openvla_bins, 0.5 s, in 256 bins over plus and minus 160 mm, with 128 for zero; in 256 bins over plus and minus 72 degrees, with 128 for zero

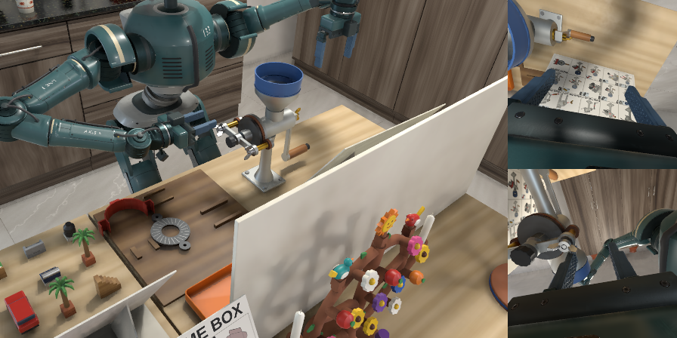R -132 -137 1273, 77 -35 54, -64 -51 58, 50. L 221 -309 1276, -7 78 62, 77 -35 54, 110. Base. Camera 1682, 7 -78 -62

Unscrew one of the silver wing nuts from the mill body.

128 149 142 140 123 136 115 128 128 128 128 128 128 255 128 128 128
